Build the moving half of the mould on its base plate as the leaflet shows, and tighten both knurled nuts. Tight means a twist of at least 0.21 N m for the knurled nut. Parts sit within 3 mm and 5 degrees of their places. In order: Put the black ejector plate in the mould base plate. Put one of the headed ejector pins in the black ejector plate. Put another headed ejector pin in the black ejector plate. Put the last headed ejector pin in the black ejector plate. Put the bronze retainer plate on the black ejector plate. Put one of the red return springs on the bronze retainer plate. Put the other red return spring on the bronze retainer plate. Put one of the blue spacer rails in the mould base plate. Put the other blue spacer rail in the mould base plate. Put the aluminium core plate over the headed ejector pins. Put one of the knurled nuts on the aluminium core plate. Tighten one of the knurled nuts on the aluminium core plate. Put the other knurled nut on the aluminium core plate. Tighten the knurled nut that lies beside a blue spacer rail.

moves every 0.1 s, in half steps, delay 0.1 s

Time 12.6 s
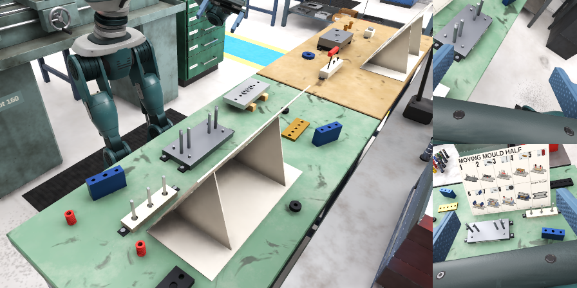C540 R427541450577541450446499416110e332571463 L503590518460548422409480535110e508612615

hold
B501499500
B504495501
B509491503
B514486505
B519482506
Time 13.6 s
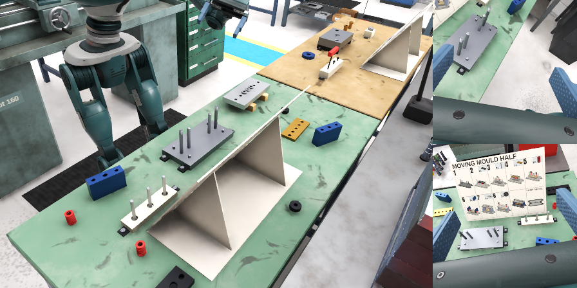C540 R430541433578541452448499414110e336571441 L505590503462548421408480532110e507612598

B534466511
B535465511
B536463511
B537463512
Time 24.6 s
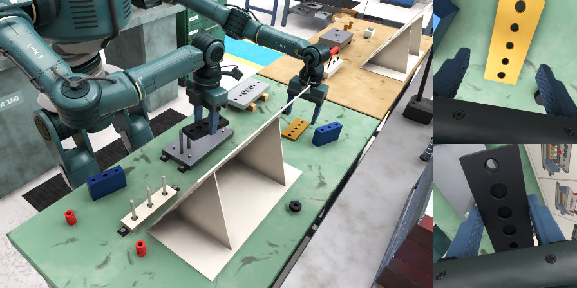C540 R503631437500600500571500430050e445583390 L576648474500600500418500557076e523593527

R541492565500474500500
R531492549500488498500
R515494524500496498500
hold
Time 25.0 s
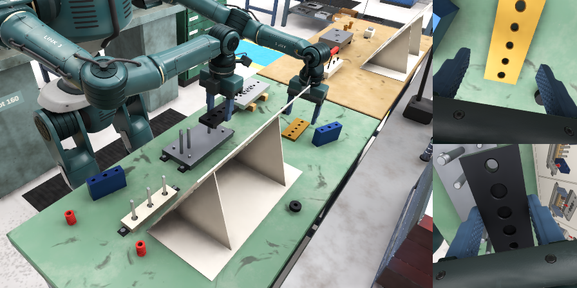C540 R510630447500600500580500440050e452581400 L576649474500600500418500557076e523593527

R500496498
hold
R498496502
R481498503
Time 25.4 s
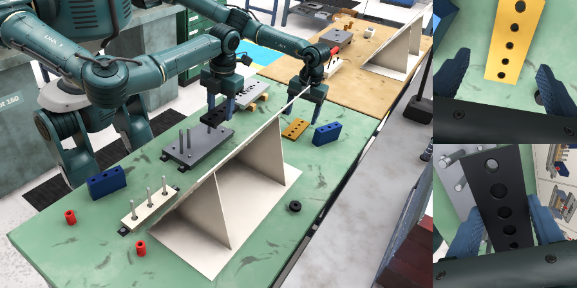C540 R510630447500600500580500440050e452581400 L576648474500600500418500557076e523593527

R463500507
R446504510
R437510513
R448516509
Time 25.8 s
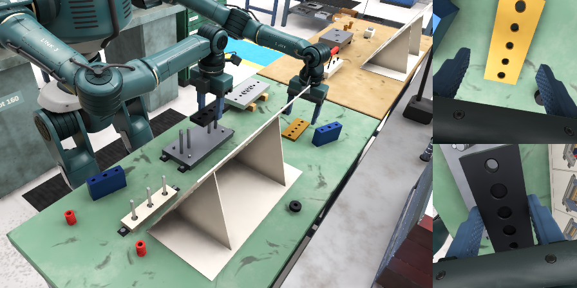C540 R500632449501600500580499440050e448584395 L576648474500600500418500557076e523593527

R469520506e487524494
R490518503
R498514502
R500512500
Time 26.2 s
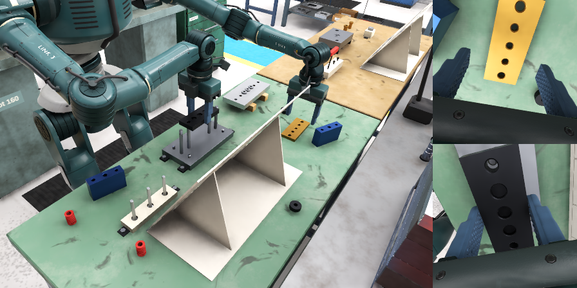C540 R496636450500600500580500440050e445588394 L576648474500600500418500557076e523593527

R500514500
R500514500
R500514498
R500508498
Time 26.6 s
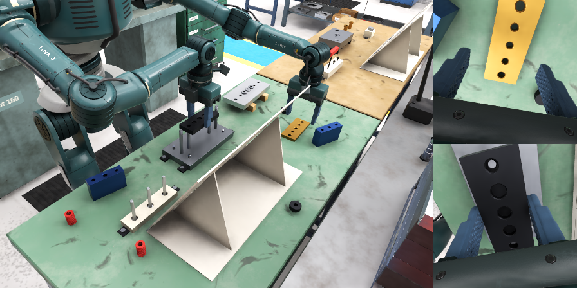C540 R496640450500600500580500440050e445590395 L576648474500600500418500557076e523593527

hold
hold
hold
R500510498
R500526498
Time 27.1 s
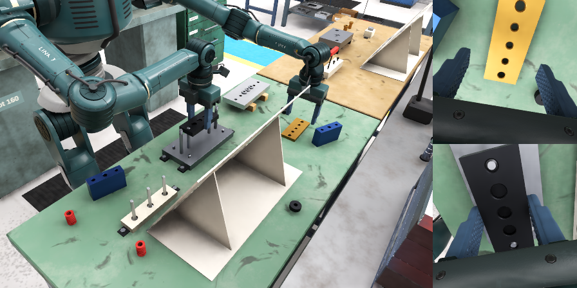C540 R496641450500600500580500440050e445590395 L576648474500600500418500557076e523593527

R500540498
R500548498
R500546498
R500538498
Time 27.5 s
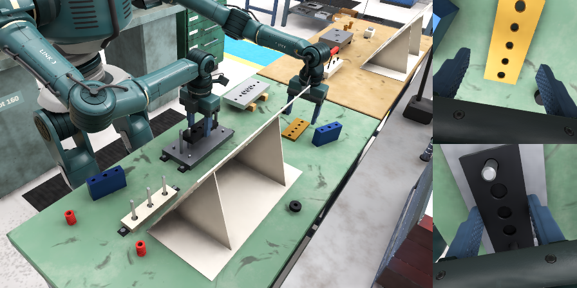C540 R496650450500600500580500440050e443594396 L576648474500600500418500557076e523593527

R500526498
R500516498
R500506498
hold
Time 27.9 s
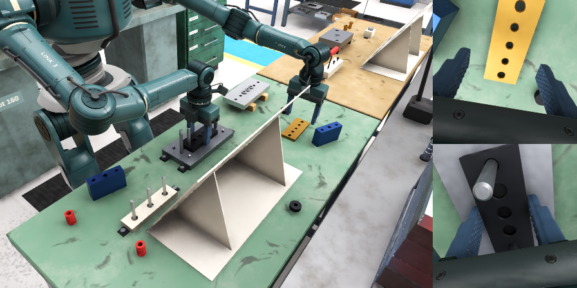C540 R496655450500600500580500440050e443596397 L576648474500600500418500557076e523593527

hold
R500508498498500500514
R500508498498500500512
L500500500
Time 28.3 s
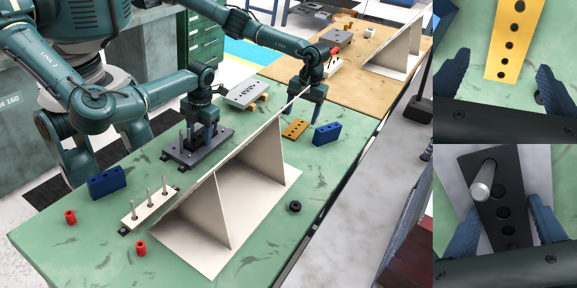C540 R496655449500600500580500440062e443596397 L576648474500600500418500557076e523593527

hold
R495496503500500500500
R495482503
R498458500
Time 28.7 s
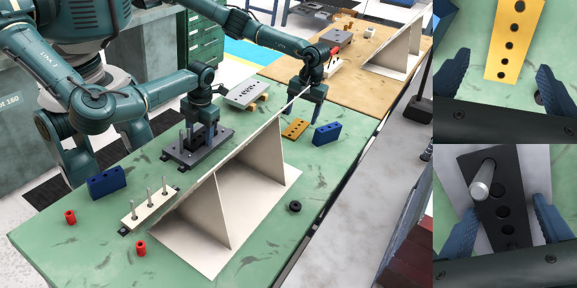C540 R496654450500600500580500440062e443595396 L576648474500600500418500557076e523593527

R495438493500502500500
R492428483502508498472
R486432472502516498500
R481440461505524497500
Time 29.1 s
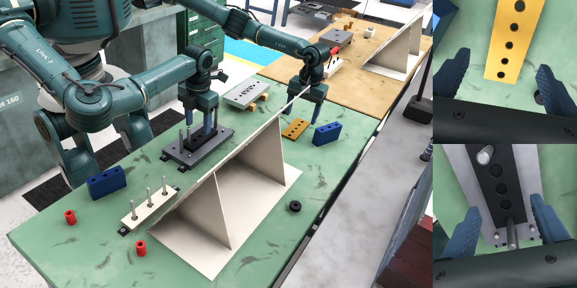C540 R494640446501600501576500435048e442590391 L576648474500600500418500557076e523593527

R477450450505530495500
R474460442505534495500e453500449
R471468435505536495500
R468476431505536493500
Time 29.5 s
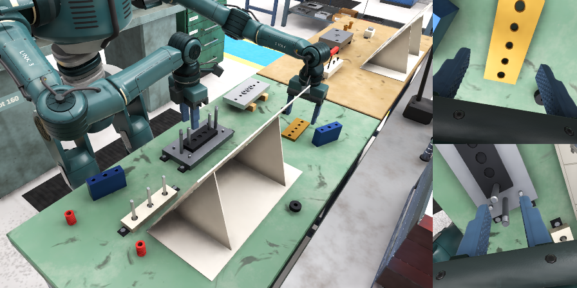C540 R489631434506600504558500418034e432589380 L576648474500600500418500557076e523593527

R468484429505534493500
R468490427505534493500
R468494425503536492500
R466496424503536492500
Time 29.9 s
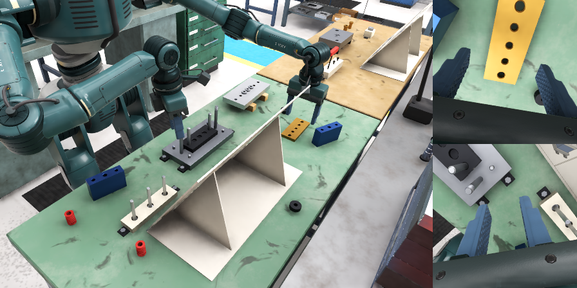C540 R482628418514599505534500406034e417589369 L576648474500600500418500557076e523593527

R466496424503536492500
R468496425501536492500
R468498425501534492500
R468498425499534492500
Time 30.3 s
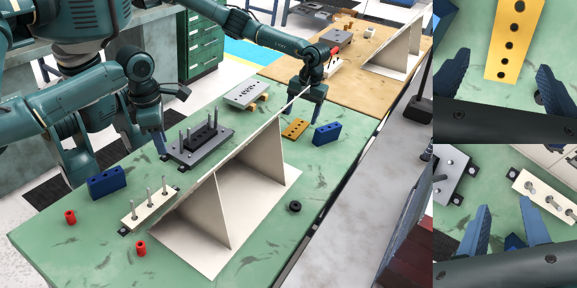C540 R475627402521598502508500400034e400587363 L576648474500600500418500557076e523593527

R466498424499536492500
R467500422499536492500
R467502420499534490500
R468514427499528492500
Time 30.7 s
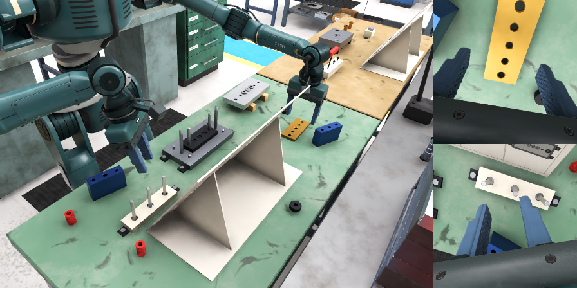C540 R467627385527596495482500402034e383584360 L576648474500600500418500557076e523593527

R472530439499518496500
R482538457
R491538478500504500500
R497530493
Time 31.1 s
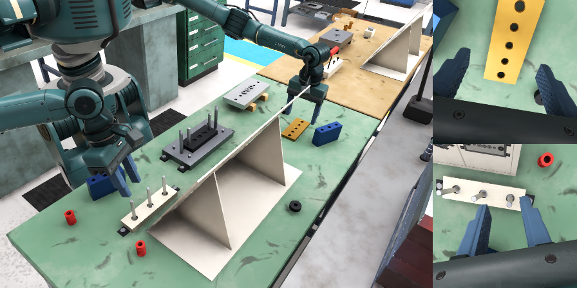C540 R463634376528596492473500404034e375584361 L576648474500600500418500557076e523593527

hold
hold
R500500500
hold
R500508500
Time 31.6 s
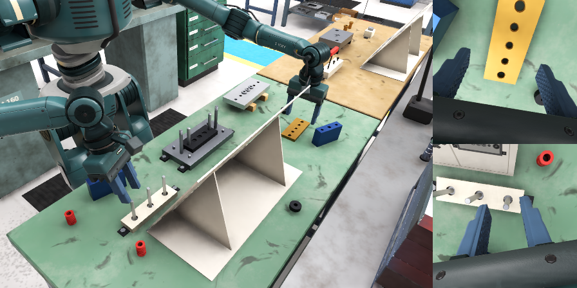C540 R463636375528596492473500404034e375584361 L576648474500600500418500557076e523593527

R500522502
R502534502
R502540500
R500536500
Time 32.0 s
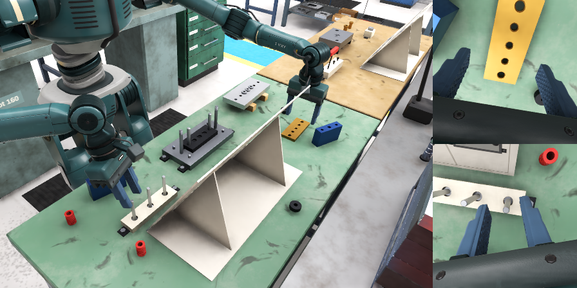C540 R463642376528596492473500404034e375587362 L576648474500600500418500557076e523593527

R500528500
R500518500
hold
hold
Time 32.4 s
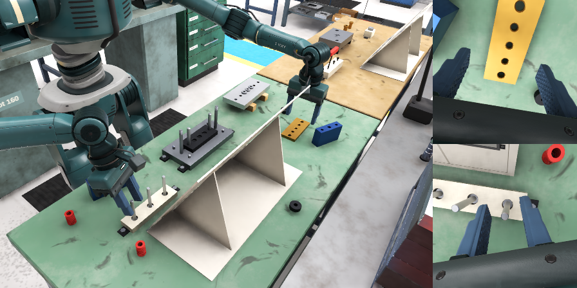C540 R463647376528596492473500404034e375588363 L576648474500600500418500557076e523593527

R500500500500500500466
hold
hold
hold
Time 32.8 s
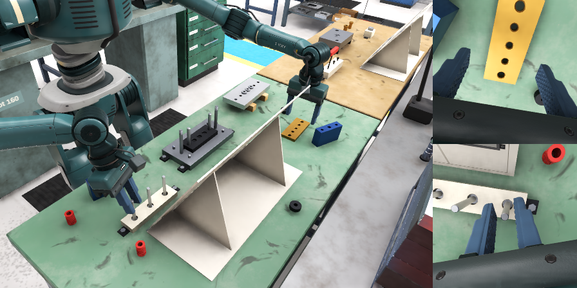C540 R463647376528596492473500404013e375588363 L576648474500600500418500557076e523593527

hold
hold
R500496500
R500484500
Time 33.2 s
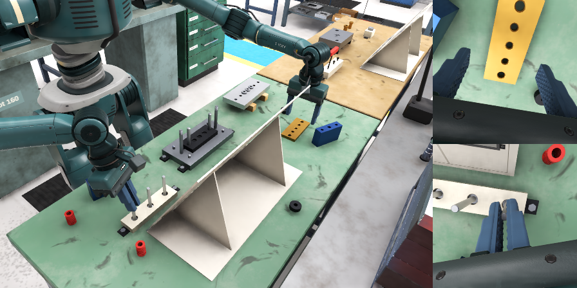C540 R463647376528596492473500404007e375588363 L576648474500600500418500557076e523593527

R500468500
R502450502
R503440507500498500500
R506438515500494500500
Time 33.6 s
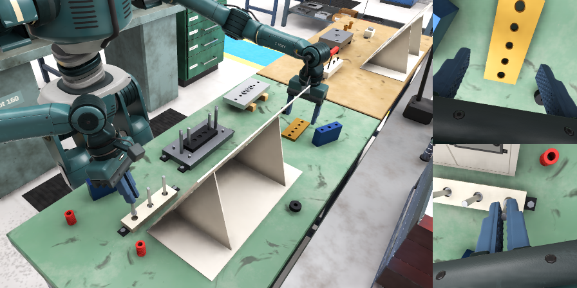C540 R464637376528596492473500404007e375585361 L576648474500600500418500557076e523593527

R509444523500490500500
R511456524500488500500
R509470522500488500500
R506486513
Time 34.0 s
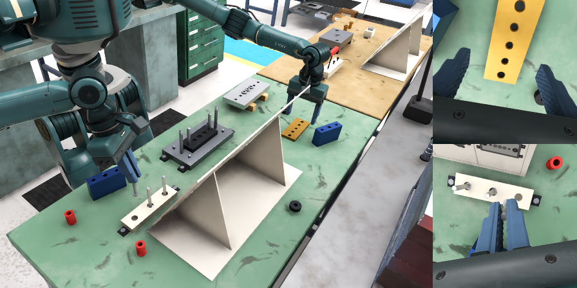C540 R465627381529596495481500402007e379584360 L576648474500600500418500557076e523593527

hold
hold
hold
R508488515500492500500
R516476533500482500500
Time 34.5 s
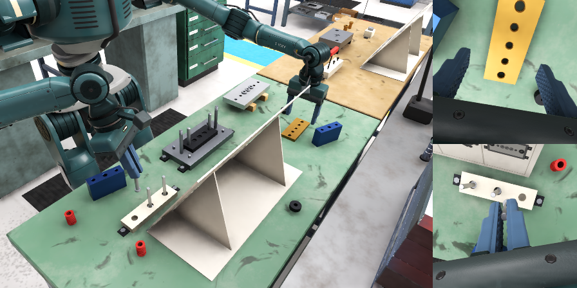C540 R466626382529596495482500402007e380584360 L576648474500600500418500557076e523593527

R526470556500472500500
R534470576500466502500
R540478585500464502500
R542486589500462500500
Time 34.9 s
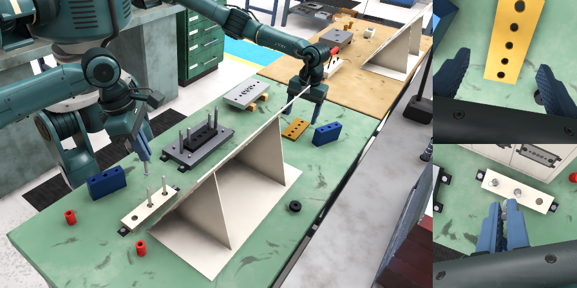C540 R472620395529596501504500400007e394585361 L576648474500600500418500557076e523593527

R542492591500460498500
R542496591500460500500
R544498589500462500500
R542500589500462500500
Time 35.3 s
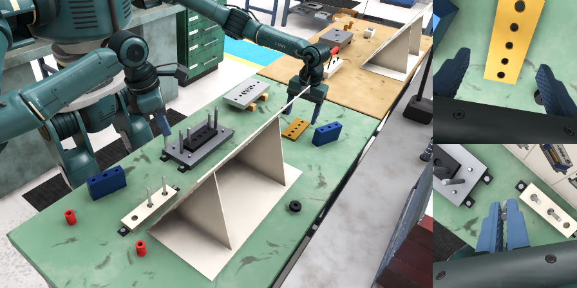C540 R481619414527596509533500406007e411587366 L576648474500600500418500557076e523593527

R542500591500462500500
R542500591500462500500
R542504591502460498500
R540510589502460498500
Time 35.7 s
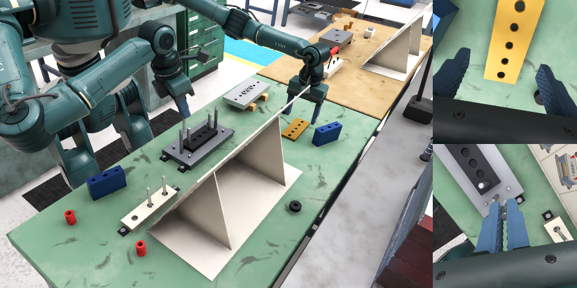C540 R490619434523596516558500419007e428588376 L576648474500600500418500557076e523593527

R536520584500464500500
R533534578500468500500
R527552563500476500500
R520566541500486500500
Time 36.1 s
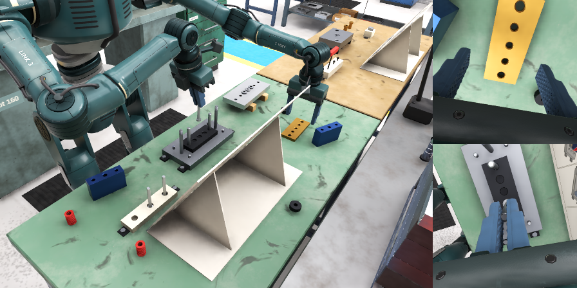C540 R498625452518596522577500437007e439589387 L576648474500600500418500557076e523593527

R511566520
R503556507
R500532500
hold
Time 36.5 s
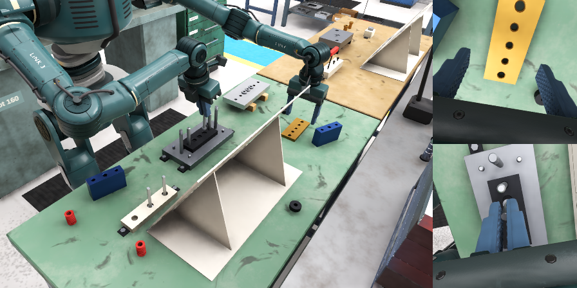C540 R500638456517596523580500440007e438594390 L576648474500600500418500557076e523593527

R500502500
hold
R500500500
hold
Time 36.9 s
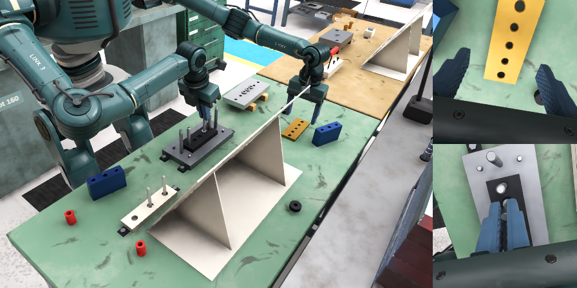C540 R500638456517596523580500440007e438594390 L576648474500600500418500557076e523593527

R500500500502500498500
R500504500505500495500
R498508500507500495500
R498510500
R500510500
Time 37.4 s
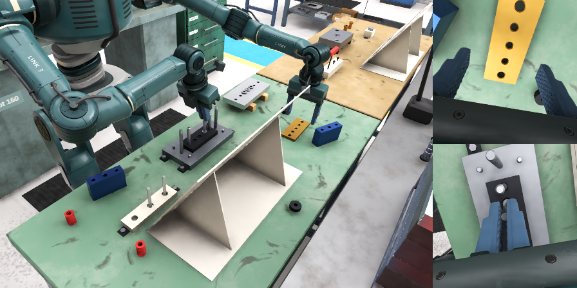C540 R500639456520594526580500440007e436596388 L576648474500600500418500557076e523593527

R502510500
R500508500
hold
hold
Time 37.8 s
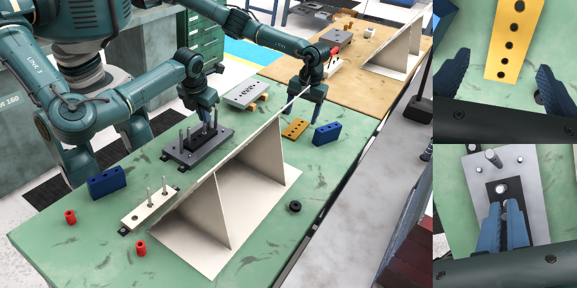C540 R500640456520594526580500440007e436596388 L576648474500600500418500557076e523593527

R500506500500500500514
hold
hold
hold
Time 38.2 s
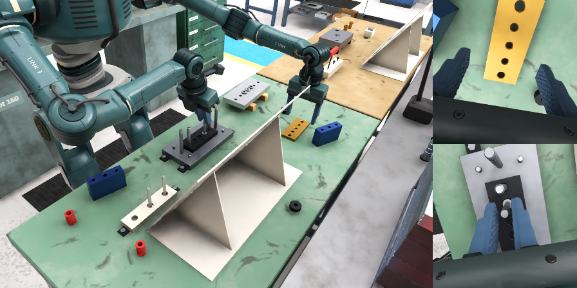C540 R500641456520594526580500440021e436597389 L576648474500600500418500557076e523593527

R500490500
R500472500
R498456498
R497444493
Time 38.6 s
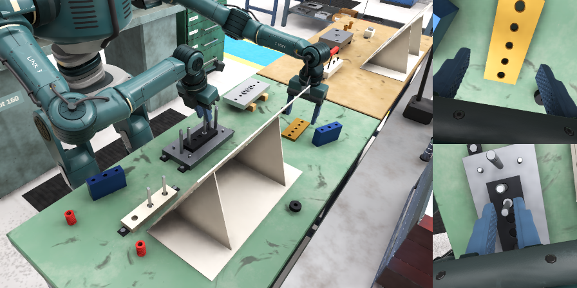C540 R500636456520594527580500440021e437594388 L576648474500600500418500557076e523593527

R491446478500504502500
R483458461500508502500
R476474444500518500513
R472490429498528500500
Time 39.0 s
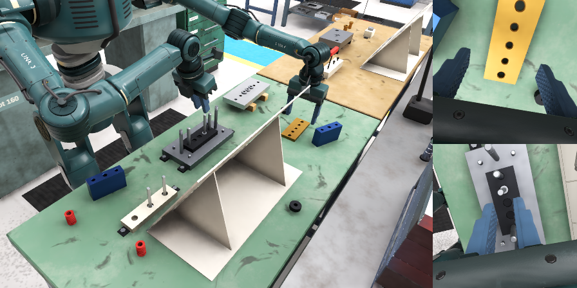C540 R497627448522594525575500434026e433591382 L576648474500600500418500557076e523593527

R470504425498536500500
R469510423500538502500
R469512423500538502500
R469512423500538502500
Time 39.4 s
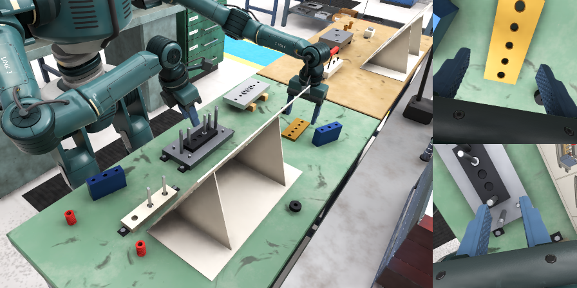C540 R490628431527595518554500416034e420591372 L576648474500600500418500557076e523593527

R469512423500538502500
R469512423498538502500
R469510423498538502500
R466512424500540502500
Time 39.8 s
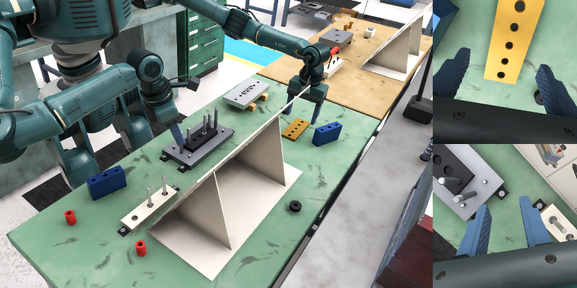C540 R483631415529595509528500404034e407591366 L576648474500600500418500557076e523593527

R467512422500540502500
R467512422500538502500
R469510423500536500500
R468510425500536500500
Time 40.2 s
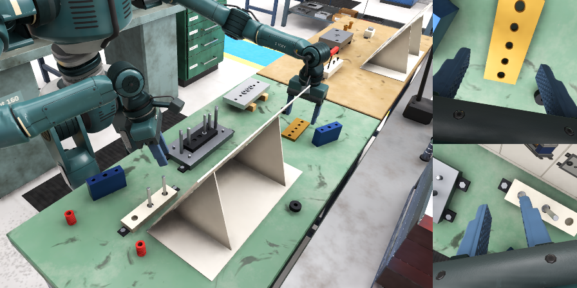C540 R476633398530595500500500400034e393590363 L576648474500600500418500557076e523593527

R469510433500528502500
R475508446500516502500
R485506465
hold
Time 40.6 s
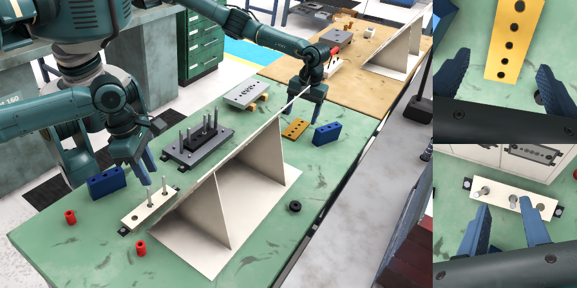C540 R470635386529596496486500401034e385588362 L576648474500600500418500557076e523593527

R500500498
hold
hold
R500516500
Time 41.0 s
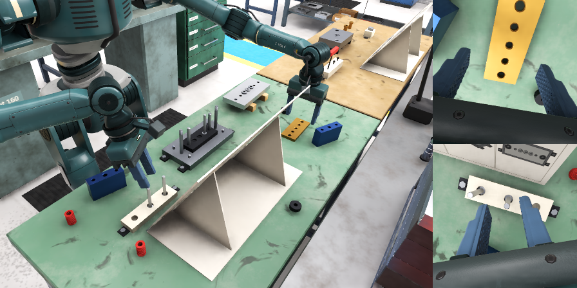C540 R470635386529596496486500401034e385588361 L576648474500600500418500557076e523593527

R502534500
R502544500
R500544500
R500536500
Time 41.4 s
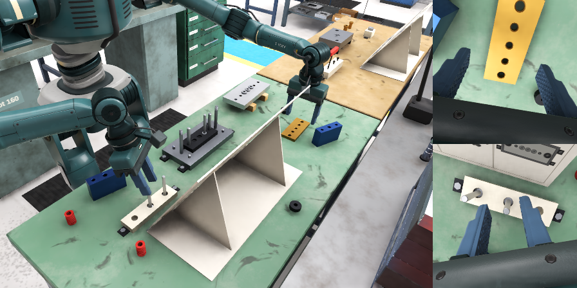C540 R471643386529596496486500401034e384591363 L576648474500600500418500557076e523593527

R500524500
R500512500
hold
hold
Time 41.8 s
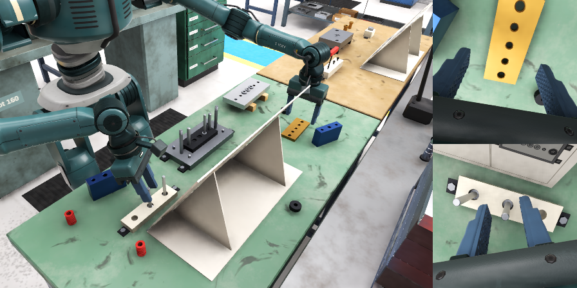C540 R471646386529596496486500401034e384592363 L576648474500600500418500557076e523593527

R500500500500500500466
hold
hold
hold
hold
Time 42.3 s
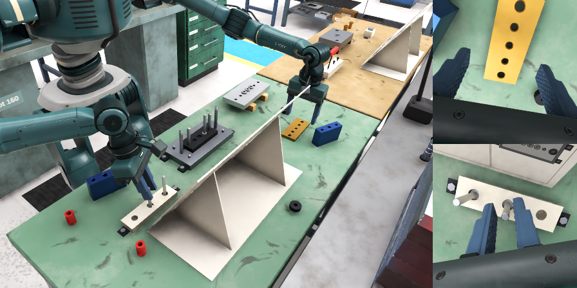C540 R471646386529596496486500401011e384592363 L576648474500600500418500557076e523593527

hold
R500498500
R500484500
R500466500
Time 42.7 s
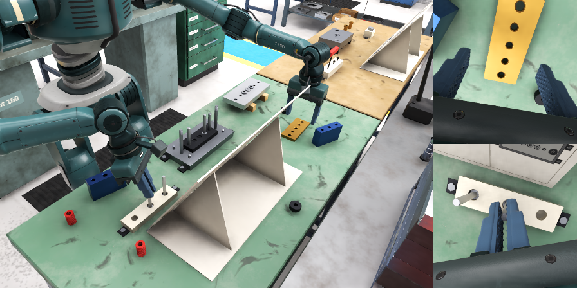C540 R471646386529596496486500401007e384591363 L576648474500600500418500557076e523593527

R500452502
R501442506
R506440515500496500500
R509444522500490500500
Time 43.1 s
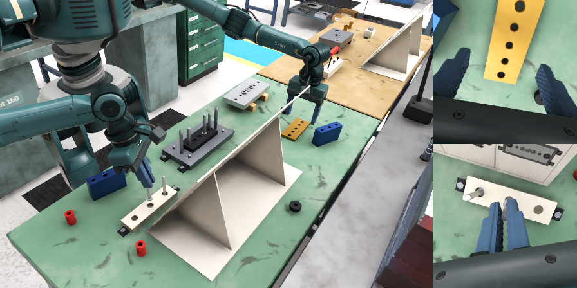C540 R471635387529596496486500401007e386588362 L576648474500600500418500557076e523593527

R509456523500488500500
R509468522500488500500
R506482513
hold
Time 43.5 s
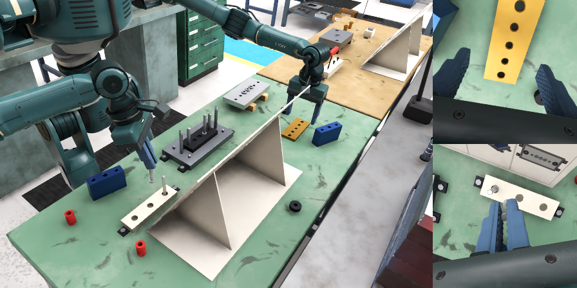C540 R473626391529596498495500400007e390586361 L576648474500600500418500557076e523593527

R500500502
hold
R502498502500498500500
R508488517500492500500
R515476535500484500500
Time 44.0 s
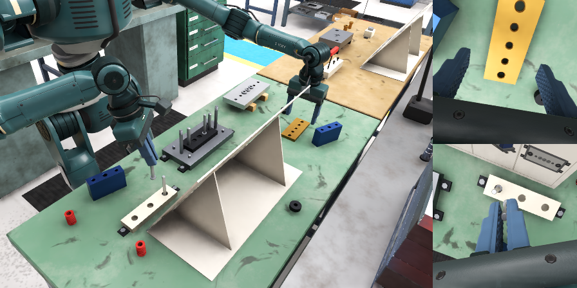C540 R473626392529596499496500400007e391586361 L576648474500600500418500557076e523593527

R524470560500476500500
R533470581500468500500
R539476596500464502500
R542484603500462502500
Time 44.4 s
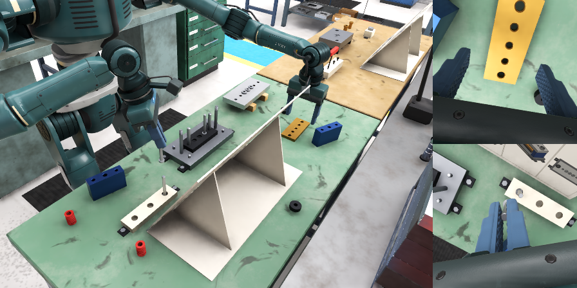C540 R479620407529596505516500401007e406587364 L576648474500600500418500557076e523593527

R541492607500460500500
R542498605500462498500
R542506605500462498500
R540512601500462500500
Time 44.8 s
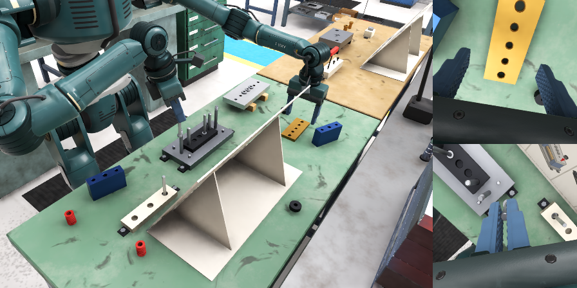C540 R488618429526596512543500410007e425588373 L576648474500600500418500557076e523593527

R534524590500466500500
R528536573502472500500
R521550553502482500500
R515560536500490498500
